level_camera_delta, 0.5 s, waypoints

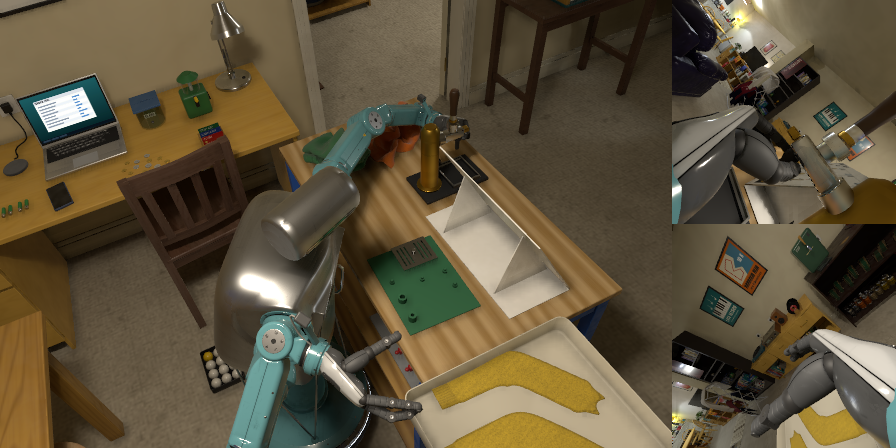R 21 814 407, 98 0 19, 19 29 -94, 96, tips 15 -12 123, 21 106 124, 4 106 125. L 261 1059 1301, -6 -16 -99, -100 0 6, 10, tips 15 -28 125, 15 -62 126, 6 -44 74. Base. Camera 1223, -8 73 68, 99 11 0

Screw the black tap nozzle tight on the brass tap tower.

R500500500 L500503498499487501490t502479494i503519492m500500497 B500500500
